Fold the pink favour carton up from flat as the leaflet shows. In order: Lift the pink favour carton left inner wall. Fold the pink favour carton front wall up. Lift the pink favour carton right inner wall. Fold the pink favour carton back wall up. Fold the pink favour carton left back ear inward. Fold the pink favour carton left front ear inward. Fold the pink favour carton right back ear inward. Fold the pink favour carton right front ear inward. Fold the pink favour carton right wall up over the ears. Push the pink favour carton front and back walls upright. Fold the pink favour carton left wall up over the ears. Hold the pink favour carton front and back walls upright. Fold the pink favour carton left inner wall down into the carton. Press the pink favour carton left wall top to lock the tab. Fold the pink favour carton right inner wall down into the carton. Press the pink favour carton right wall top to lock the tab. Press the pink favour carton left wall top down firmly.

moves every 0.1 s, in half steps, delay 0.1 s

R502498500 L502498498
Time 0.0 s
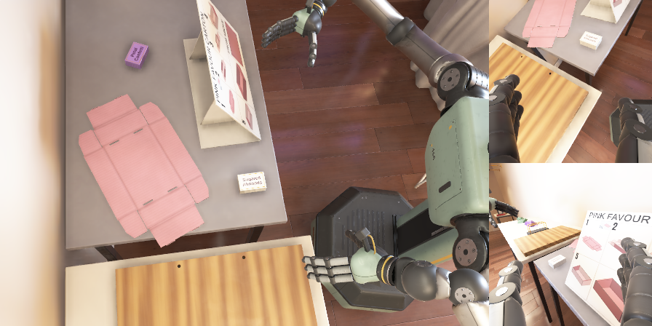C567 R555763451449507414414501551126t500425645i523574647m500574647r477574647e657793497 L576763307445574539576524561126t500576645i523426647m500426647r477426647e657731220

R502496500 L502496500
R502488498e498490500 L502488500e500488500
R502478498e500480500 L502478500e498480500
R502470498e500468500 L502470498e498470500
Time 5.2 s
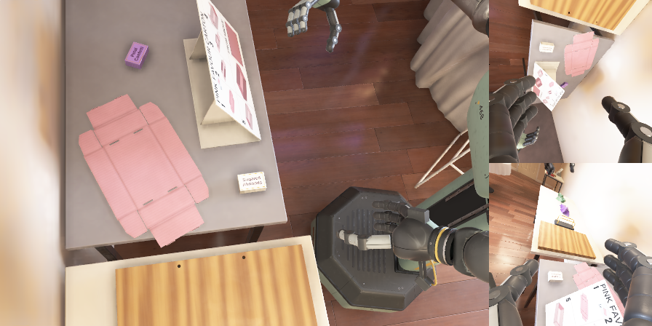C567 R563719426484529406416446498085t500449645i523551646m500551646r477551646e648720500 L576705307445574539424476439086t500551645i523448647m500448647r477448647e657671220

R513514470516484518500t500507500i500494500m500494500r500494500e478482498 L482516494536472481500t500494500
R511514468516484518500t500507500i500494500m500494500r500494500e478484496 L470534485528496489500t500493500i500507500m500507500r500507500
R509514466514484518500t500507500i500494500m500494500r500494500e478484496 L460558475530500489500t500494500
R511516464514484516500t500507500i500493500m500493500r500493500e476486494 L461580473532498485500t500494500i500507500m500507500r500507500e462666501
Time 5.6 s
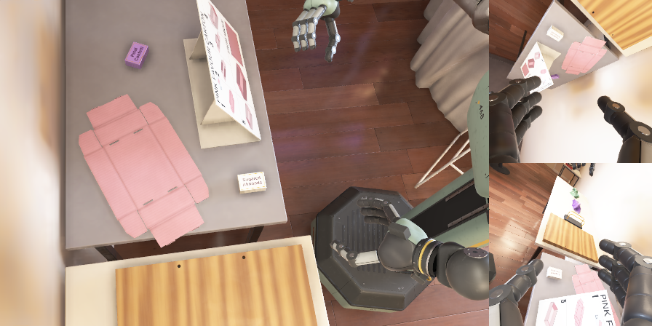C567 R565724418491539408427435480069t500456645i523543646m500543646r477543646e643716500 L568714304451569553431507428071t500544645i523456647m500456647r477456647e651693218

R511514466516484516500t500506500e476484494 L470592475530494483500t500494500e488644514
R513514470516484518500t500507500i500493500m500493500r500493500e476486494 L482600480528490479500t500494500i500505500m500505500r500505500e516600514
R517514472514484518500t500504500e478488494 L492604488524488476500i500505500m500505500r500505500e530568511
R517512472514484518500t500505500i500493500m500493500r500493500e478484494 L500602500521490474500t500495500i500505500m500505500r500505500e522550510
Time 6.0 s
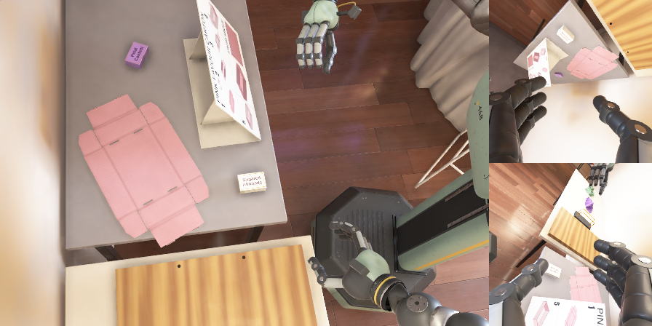C567 R567727411497548412439430464056t500462645i523536646m500536646r477536646e639713498 L564736301458564564439533428059t500539645i523462647m500462647r477462647e652718220

R513514470514484518500t500505500e478478494 L504608510521490472500t500495500i500505500m500505500r500505500e514542510
R511516468514484518500t500508500i500493500m500493500r500493500e476480492 L508604522519492470500t500495500i500505500m500505500r500505500e504528508
R511516468516484518500t500505500 L513600536515494466500t500495500i500505500m500505500r500505500e488518508
R511514470514484518500t500505500i500495500m500495500r500495500 L517586548511496466500t500494500i500505500m500505500r500505500e472516509
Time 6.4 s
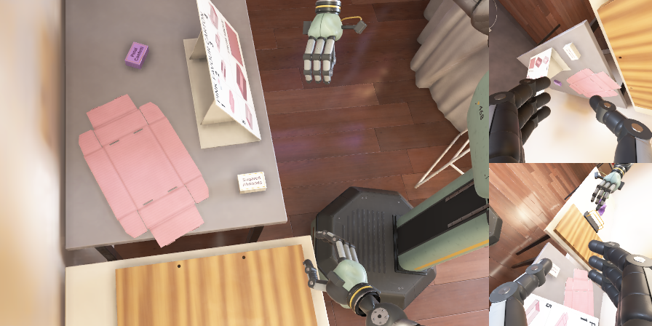C567 R569731405500556417452427451044t500468645i523530646m500530646r477530646e634709497 L566756306469564570452553430050t500534645i523467647m500467647r477467647e653725222

R513514470514484518500t500505500i500495500m500495500r500495500e476482490 L521580556509496464500t500494500i500505500m500505500r500505500e458526517
R515516470516484516500t500505500i500495500m500495500r500495500e476478490 L523570558503496464500t500494500i500505500m500505500r500505500e445540529
R515514470516484516500t500505500i500495500m500495500r500495500e474486485 L523558558497498464500t500494500i500505500m500505500r500505500e435542535
R513516468514484518500t500505500i500495500m500495500r500495500 L521548550491496466500t500494500i500506500m500506500r500506500e429522531
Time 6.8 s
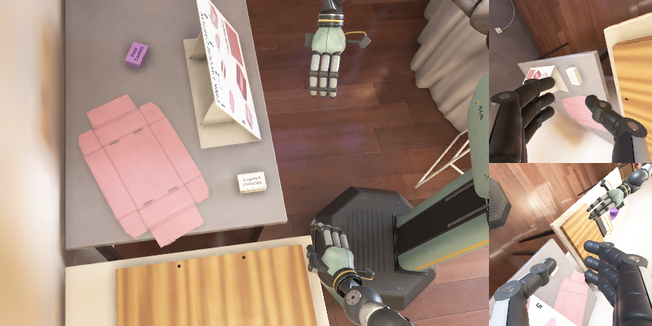C567 R571735398502566425470429436033t500474645i523524646m500524646r477524646e629706494 L571774320487570570472566430036t500527645i523473647m500473647r477473647e643732228

R511514468514484518500t500505500i500495500m500495500r500495500 L517540534483494468500t500494500i500506500m500506500r500506500e431500525
R513514468516484518500t500505500i500495500m500495500r500495500e472484481 L514532516479490470500t500494500i500506500m500506500r500506500e438488519
R515514468516484518500t500505500i500495500m500495500r500495500e474478483 L510526500477486474500t500494500i500506500m500506500r500506500e446478513
R515516468514484518500t500505500i500495500m500495500r500495500e472482481 L508520488476486480500t500494500i500506500m500506500r500506500e456476509
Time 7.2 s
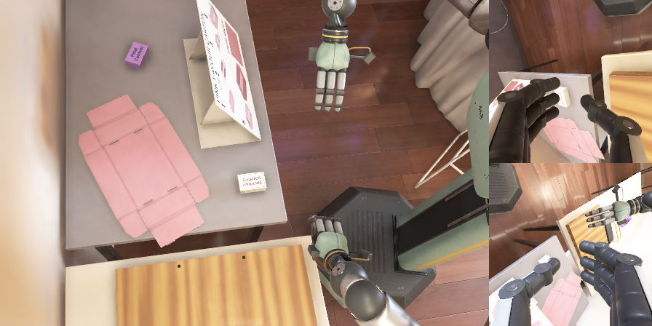C567 R573739391501574433488434426021t500479645i523518646m500518646r477518646e623703491 L573781322498582557492557418023t500520645i523480647m500480647r477480647e630730232

R515514468514484518500t500505500i500495500m500495500r500495500e472482479 L504510484480490486500t500494500i500506500m500506500r500506500e462478509
R513510474512486514500t500505500i500495500m500495500r500495500e476482482 L502504488486492490500i500506500m500506500r500506500e472484507
R506504490506494508500t500506498i500498499m500498499r500498499 L502502494t500494498i500503499m500503499r500503499
Rt500514495i500493498m500493498r500493498 L502500498498500500500t500488495i500506498m500506498r500506498
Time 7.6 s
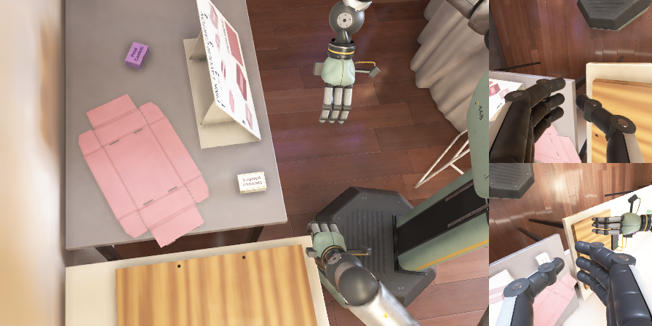C567 R574741387500579438500438421012t500484645i523514646m500514646r477514646e619700488 L573783319501586551499551414012t500515645i523485647m500485647r477485647e625726233

Rt500501500i500501500m500501500r500501500 Lt500498499i500501499m500501499r500501499
Rt500504499i500498500m500498500r500498500 Lt500502501i500500501m500500501r500500501
Rt500495502i500502501m500502501r500502501 Li500499501m500499501r500499501
L502498502
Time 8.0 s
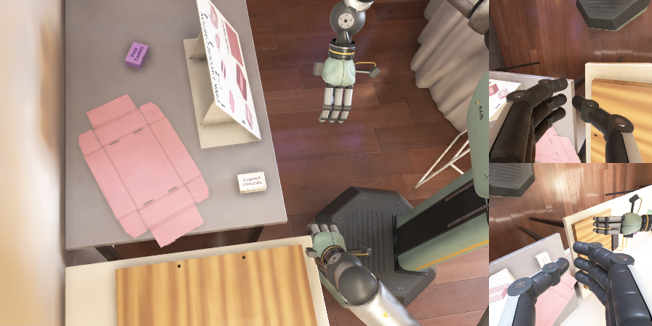C567 R574741387499579438499438421007t500487644i523513646m500513646r477513646e620700488 L573783319501586550499550414009t500514644i523487647m500487647r477487647e625726233

R504498500 L504498502
Rt500498501
R504498500
R504498500
hold
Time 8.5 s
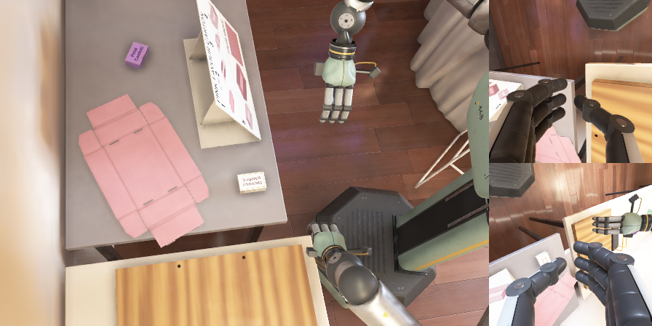C567 R575741387499579438499438421010t500485645i523513646m500513646r477513646e620700488 L574783319501586550499550414010t500514645i523487647m500487647r477487647e625726233

hold
B503498502
B507493505
L502498502 B512488508
L500498506 B517484511
